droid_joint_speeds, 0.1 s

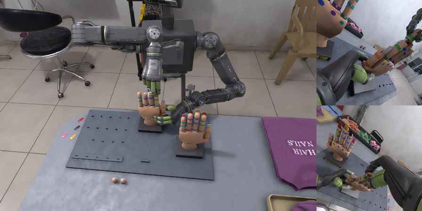R joints 129 27 -92 119 -94 92 -86, 409 -52 263, 8 -2 -100, 99 -8 9, 9, tips 15 35 123, 23 56 124, 6 61 125, -10 43 56, -22 42 51. L joints 27 34 -49 123 37 -26 93, 410 -58 103, -9 -99 -15, -100 9 -1, 22, tips 15 -29 124, 24 -66 125, 7 -66 125, -11 -43 56, -22 -41 51. Torso joints 330. Base. Camera 1028 -11 871, -66 -4 -75, -2 100 -4

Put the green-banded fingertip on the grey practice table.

[0.03, 0.00, 0.04, -0.07, 0.05, 0.03, -0.07, 1.00, -0.010, -0.026, 0.009, 0.002, 0.018, 0.011, 0.004, 0.010, 0.009, 0.000, 0.000, 0.000, 0.000, 0.000, 0.000, 0.00, 0.00, 0.00, 0.00, 0.00, 0.00, 0.00, 0.93, 0.000, 0.000, 0.000, 0.000, 0.000, 0.000, 0.000, 0.000, 0.000, 0.000, 0.000, 0.000, 0.000, 0.000, 0.000, 0.000, 0.000, 0.000, 0.00]
